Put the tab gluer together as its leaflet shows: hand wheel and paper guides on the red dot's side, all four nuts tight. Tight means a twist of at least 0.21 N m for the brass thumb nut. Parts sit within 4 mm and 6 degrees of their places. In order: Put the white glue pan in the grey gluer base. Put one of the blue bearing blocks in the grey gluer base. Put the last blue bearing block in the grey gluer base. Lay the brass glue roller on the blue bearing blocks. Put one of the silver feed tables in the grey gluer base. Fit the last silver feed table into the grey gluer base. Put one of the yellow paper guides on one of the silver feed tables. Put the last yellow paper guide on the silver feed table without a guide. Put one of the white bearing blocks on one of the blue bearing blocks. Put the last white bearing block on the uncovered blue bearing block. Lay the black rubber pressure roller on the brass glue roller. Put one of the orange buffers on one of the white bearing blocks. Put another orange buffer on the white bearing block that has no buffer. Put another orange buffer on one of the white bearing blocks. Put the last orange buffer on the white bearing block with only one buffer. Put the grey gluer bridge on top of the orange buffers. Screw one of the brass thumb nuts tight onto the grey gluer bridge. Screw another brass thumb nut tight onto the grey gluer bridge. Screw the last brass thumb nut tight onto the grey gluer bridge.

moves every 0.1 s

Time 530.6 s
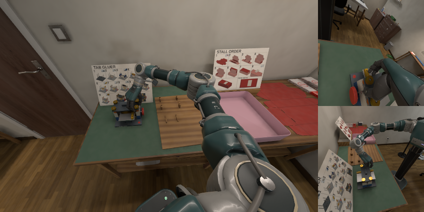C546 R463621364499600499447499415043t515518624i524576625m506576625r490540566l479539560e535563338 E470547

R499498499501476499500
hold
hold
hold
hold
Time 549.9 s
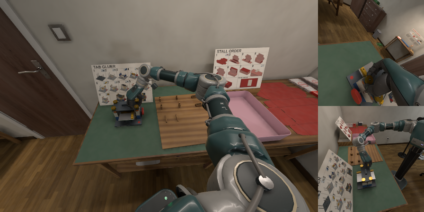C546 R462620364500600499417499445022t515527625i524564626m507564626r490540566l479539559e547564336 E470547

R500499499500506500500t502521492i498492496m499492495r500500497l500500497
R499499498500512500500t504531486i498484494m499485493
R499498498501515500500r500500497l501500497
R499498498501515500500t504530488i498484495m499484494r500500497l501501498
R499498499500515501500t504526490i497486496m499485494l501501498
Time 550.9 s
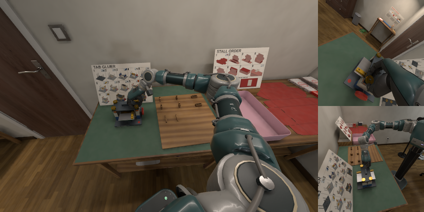C546 R462620364500600499401500489017t510531623i524561624m505564625r490541558l479540552e558562334 E470547

R499498500501510500500t512531487r500501498l500501499
hold
hold
Rt514531487r499502499
R499498501500501500500
R499498501500506500500
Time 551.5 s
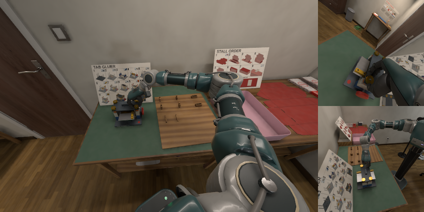C546 R462621364500600499400500497016t509531623i525561624m505564625r490543556l478542551e559560333 E470547

R499498502500512500500t515531486i496487495m500483492
R500498502501515500500
R500498502501515500500
hold
hold
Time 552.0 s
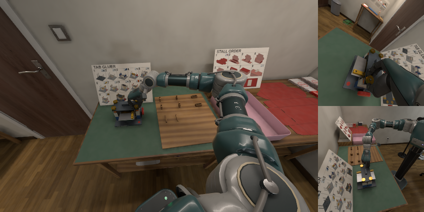C546 R462621364500600499401500516017t511531623i524561624m505564625r490543556l478542551e561559333 E470547

R500498503500502500500t515531486i497486495
hold
R500498503501503500500
R500498502501507500500
R500498503501511500500t516531486i496485494
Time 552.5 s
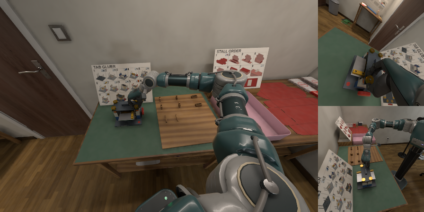C546 R462620364500600499402500520017t511531623i525561624m506564625r490543556l478542551e561559333 E470547

R500498503501513500500
R501498503501513500500
R501498503500509500500
hold
Rt517532486
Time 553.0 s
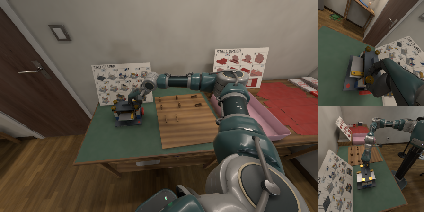C546 R463620364499600499406500533017t512531623i525561624m506564625r490543556l478542551e562558333 E470547

hold
Rt513524491i497489496m500487494
Rt504509498i498496499m500495499
Rt499500500i500501500m500501500
Rt499499500i500501500
Rt500499500i500502500m500501500
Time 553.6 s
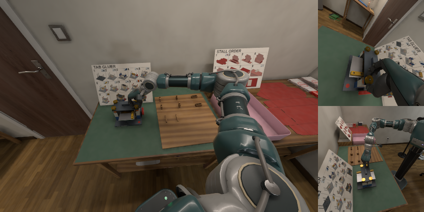C546 R463620365499600499406499534021t512528624i526564625m506565625r490543556l478542551e562558333 E470547

Rt500499499i499501499m500503500
Rt501494500i499504500m500506500r500499501l500499501
Rt502489500i499511500m500511500r500499502l500499504
Rt502485501i499518500m500515500r500498506l500499503
Rt502486500i498515500m500513500r500499504l501499506
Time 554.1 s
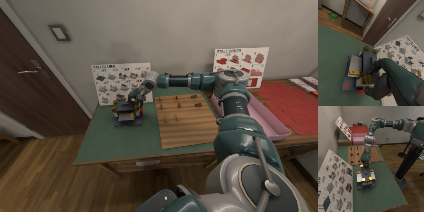C546 R463620365499600499406500535044t513518624i525576625m506577625r490542559l478540554e562558332 E470547

Rt501491500m500507500r500497504l501499504
Rt501496500r500498503l501499504
Rr500500504
hold
R499498499r500501502
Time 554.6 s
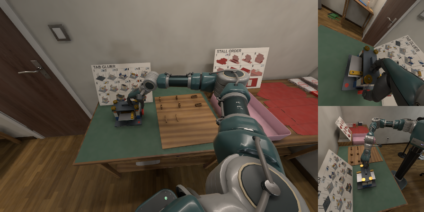C546 R463620365499600499406500535060t515509624i523584625m506584625r490540565l479539560e562558332 E470547

R499491499
R500481498
R501471497e504487499
R502464496
R504459492
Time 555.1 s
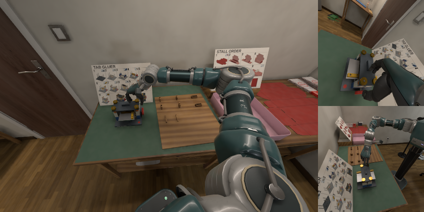C546 R463611365499600500406499535060t515509624i523584625m506584625r490540566l479539560e564553332 E470547

R508458486
R512460480
R514466476
R515475475
R514483476
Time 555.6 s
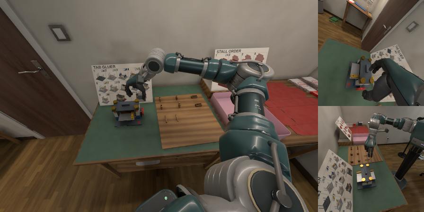C546 R469591355499600500406499535060t515509624i523584625m506584625r490540566l479539560e572548328 E470547

R512490479e514494491
R509494483e513496492
R505497490
hold
hold
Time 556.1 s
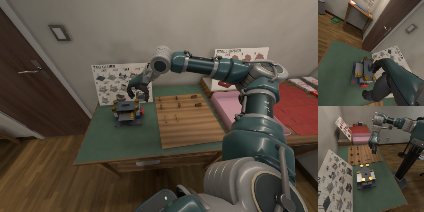C546 R473588348499600500406499535060t515509624i523584625m506584625r490540566l479539560e576546325 E470547

hold
R500500498
R500500497
hold
hold
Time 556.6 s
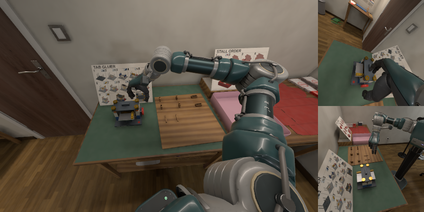C546 R473588348499600499406500535060t515509624i523584625m506584625r490540566l479539560e576546325 E470547

hold
hold
hold
hold
hold
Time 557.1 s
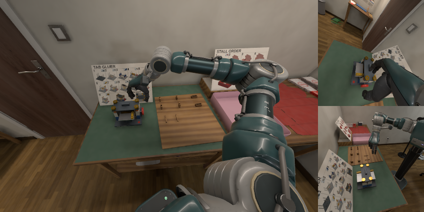C546 R473588348499600499406500535060t515509624i523584625m506584625r490540566l479539560e576546325 E470547

hold
hold
hold
hold
hold
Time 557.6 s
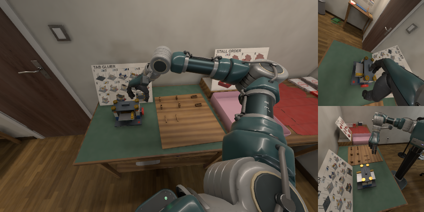C546 R473588348499600499406500535060t515509624i523584625m506584625r490540566l479539560e576546325 E470547

done
